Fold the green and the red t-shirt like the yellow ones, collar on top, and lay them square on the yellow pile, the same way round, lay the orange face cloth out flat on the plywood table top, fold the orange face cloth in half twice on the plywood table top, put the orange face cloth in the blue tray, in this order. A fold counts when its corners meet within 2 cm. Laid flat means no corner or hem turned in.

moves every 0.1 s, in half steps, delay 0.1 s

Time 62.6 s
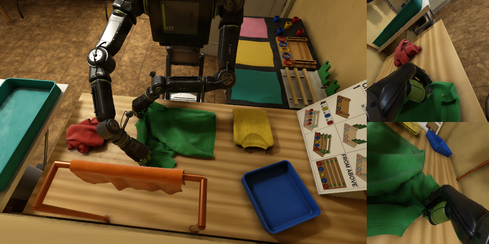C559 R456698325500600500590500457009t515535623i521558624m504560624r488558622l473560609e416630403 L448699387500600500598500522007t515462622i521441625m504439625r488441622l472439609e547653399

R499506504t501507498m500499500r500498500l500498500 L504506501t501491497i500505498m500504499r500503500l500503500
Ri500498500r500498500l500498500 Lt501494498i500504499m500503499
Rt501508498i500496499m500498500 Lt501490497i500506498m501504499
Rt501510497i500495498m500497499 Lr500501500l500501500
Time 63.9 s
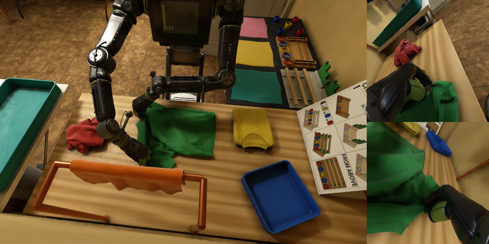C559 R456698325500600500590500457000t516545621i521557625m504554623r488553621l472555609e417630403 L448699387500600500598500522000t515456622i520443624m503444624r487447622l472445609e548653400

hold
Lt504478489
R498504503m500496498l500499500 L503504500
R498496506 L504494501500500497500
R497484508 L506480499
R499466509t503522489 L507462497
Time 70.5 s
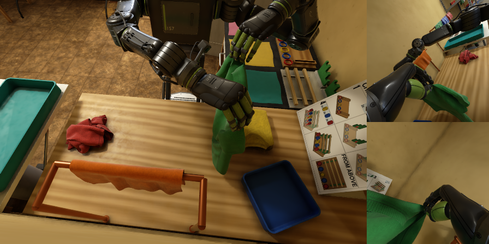C559 R538591308552576461560435454000t516547621i521557626m505553624r488551621l472553609e454588396 L545591367470593478575537555000t516455622i524444626m504447624r487450622l472449609e619610419

R507484500 L509482501
Rt503522489 L499492502
Rm500495498r500499500 L496498502
hold
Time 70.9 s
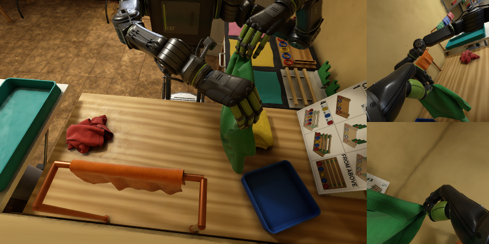C559 R540589308553574459559433455000t516547622i521558626m504552624r488551621l472553609e456588396 L546589367471593478575537555000t516455622i524444626m504447624r487450622l472449609e619609418

Rl500499500
Ri499481492 L499498504499500502500
hold
R495496507
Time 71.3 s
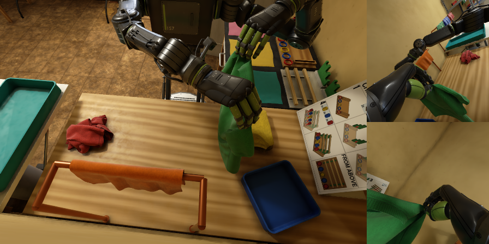C559 R540589308553574459559433455000t516547622i521558626m504551624r488550621l472552609e456588396 L546590367470593478575537555000t516455622i524444626m504447624r487450622l472449609e620609419

R494496508
hold
hold
hold
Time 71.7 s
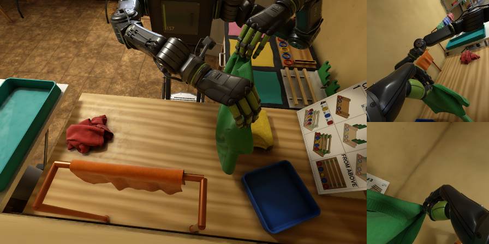C559 R539589308553574459559433455000t516547622i522558626m504551623r488550621l472552609e455588396 L546590367470593478575537555000t516455622i524444626m504447624r487450622l472449609e620609419

hold
hold
hold
hold
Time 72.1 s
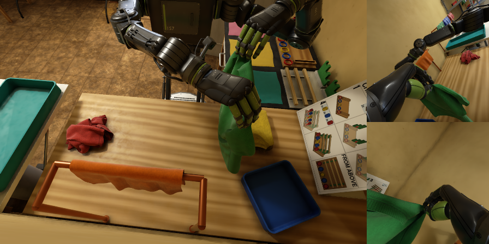C559 R540589308553574459559433455000t516547622i522558626m504551623r488550621l472552609e455588396 L546590367470593478575537555000t516455622i524444626m504447624r487450622l472449609e620609419

hold
hold
R507506505 L507504500
R515518506 L517514497
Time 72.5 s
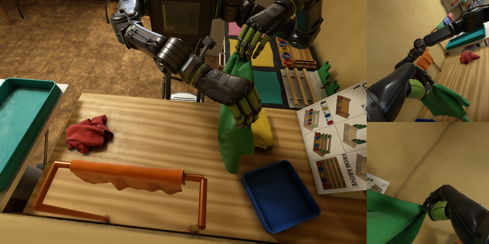C559 R540589308553574459559433455000t516547622i522558626m504551623r488550621l472552609e455588396 L547590367470593478575537555000t516455622i524444626m504447624r487450622l472449609e620610420

R518534506500500503500 L520530497
R511546505 L511542495
R488550506502500501500 L486544500501500498500
R465544507502500501500 L460542504503500495500
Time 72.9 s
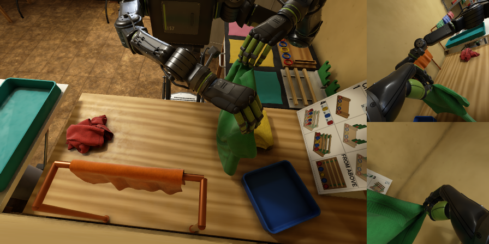C559 R543599309552576460560434454000t516548621i522558626m504549623r488550621l472552609e454593395 L549599365470593478575537555000t516455622i524444626m504447624r487450622l472449609e623613425

R454540506502500504500 L448542504503500495500
R454540509504500505500e455508497 L448542504503500495500
R459542510504500505500e461508496 L455542505
R461540509504500505500e464514499 L457542506502500497500
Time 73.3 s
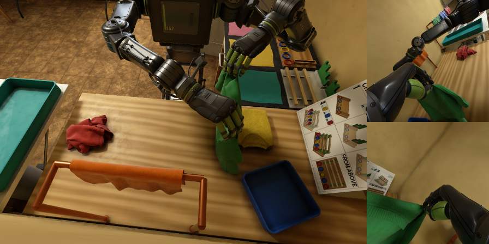C559 R533609310549578461562437453000t516548621i522558626m504549623r488550621l472552609e443595394 L538609366473594481576533556000t516455622i524444626m504447624r487450622l472449609e620616421

R459542510e462518498 L454542506502500497500
R454542506504500505500 L449542506501502496500e480514476
R451540507504500505500 L450542504502502494500
R451540507504500505500 L450540504502502497500
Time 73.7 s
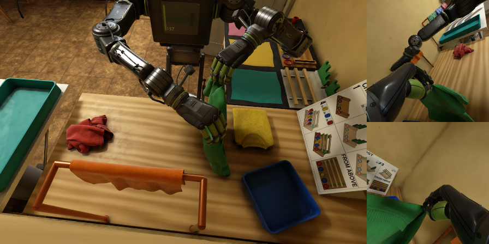C559 R524618311547581463564441451000t516548621i522558626m504549623r488550621l472552609e434598395 L528618367476596483578529556000t516455622i524444626m504447624r487450622l472449609e616619416

R451546507504500505500 L452542505502504497500
R453542508504498505500 L453542508502504497500
R453540508505498506500 L453540508502504497500
R453538508505500506500 L451538509502504497500
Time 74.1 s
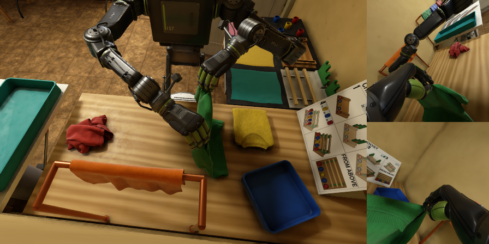C559 R513629312543584466567445450000t516548621i522558626m504549623r488550621l472552609e426603396 L518628368478597486580526554000t517455622i524444626m504447624r487450622l472449609e610624411

R453540508504500505500 L451538509503504495500
R451540507504500505500 L451540507
R452540505504500505500 L450538504501504496500
R452538505504500505500 L449536506501504496500
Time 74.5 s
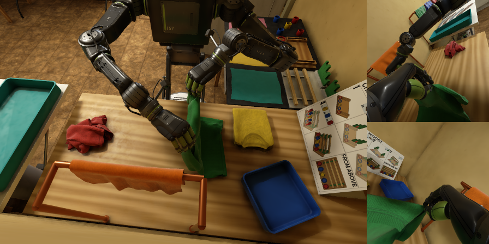C559 R503638312540586469569449448000t516548621i522558626m504549623r488550621l472552609e419608398 L508637369481597488582522552000t517455622i524444626m504447624r487450622l472449609e603629405

R453538508505500506500 L449536506502504497500
R450538508505500506500e475514511 L451538507502504497500
R450538508504500505500 L453540508501504496500
R453536508504500505500 L452540505501504496500
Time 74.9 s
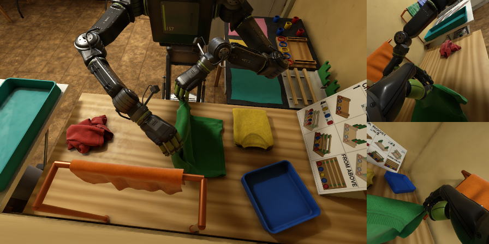C559 R492647314536589472571454446000t516549621i522558626m504549623r488550621l472552609e413612400 L497646370484598490584519550000t517455622i524444626m504447624r487450622l472449609e594634401

R453534508504500505500 L450538504502504497500
R453538508505500506500 L452540505502504497500
R454536506505500506500 L451538507502504497500
R454536506504500505500 L451536507502504497500
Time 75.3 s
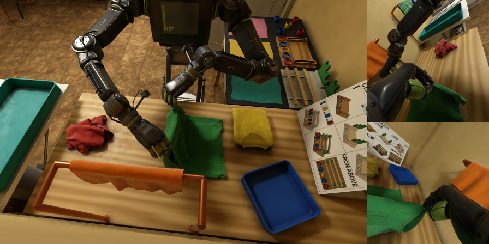C559 R482656315532591475573459445000t516549621i522558626m504549623r488550621l472552609e408616403 L487655370486599493586515548000t517455622i524444626m504447624r487450622l472449609e584639397

R453536508504500505500 L451536507501504496500
R451538507505502506500e487512511 L451538507501504496500
R452536505505502506500e491506506 L451536507502504497500
R454536506504502508500e491510506 L450536504502506497500
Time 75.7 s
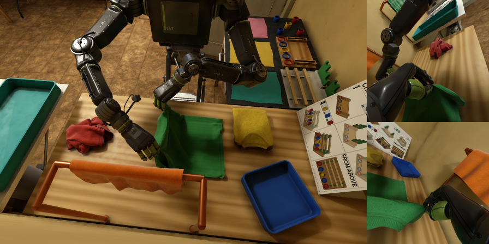C559 R471664316528593478574464443000t516549621i522558626m504549623r488550621l472552609e405619406 L476664372489599495588512545000t517455622i524444626m504447624r487450622l473449609e574642396

R453538508504502508500 L452536502501506496500
R451534507505502506500 L449532503500504497500
R449534506505502506500 L448534507502504497500
R452532505504502505500 L448536507502506497500
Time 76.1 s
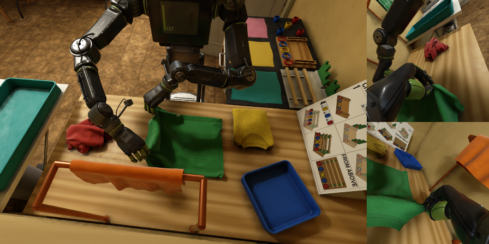C559 R460673317523595481575470441000t516549621i522558626m504549623r488550621l472552609e402622408 L465672372492600497590508542000t517455622i524444626m504447624r487450622l472449609e563645395

R452534505504502505500 L449536506501506496500
R450534508505502506500 L452534505501504496500
R448532507505502506500 L451532507501504496500
R447530506503502507500e498506503 L450530508501506496500
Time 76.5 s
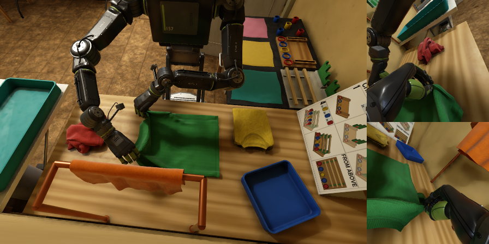C559 R448681318519597484575475438000t516549621i522558626m504549623r488550621l472552609e400626410 L453680373496600499592504538000t517455622i524444626m504447624r487450622l472449609e552647395

R448526504504504505500 L447526509501506496500
R450522504504504505500 L448524507502506497500
R461520506502504504500 L458520507502504497500e454482496
R471514506502502504500 L472514505500504497500e470474491
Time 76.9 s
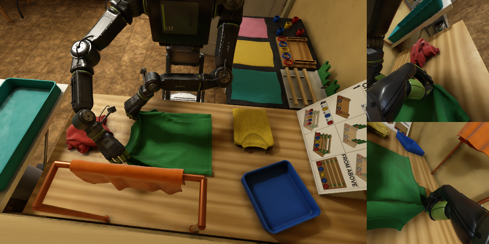C559 R437687319516598486574479436000t516549621i522558626m504549623r488550621l472552609e399627412 L442686375500600501594500534000t517455622i524444626m504447624r487450622l473449609e540645395

L486504502e483482493
R500498503
hold
hold
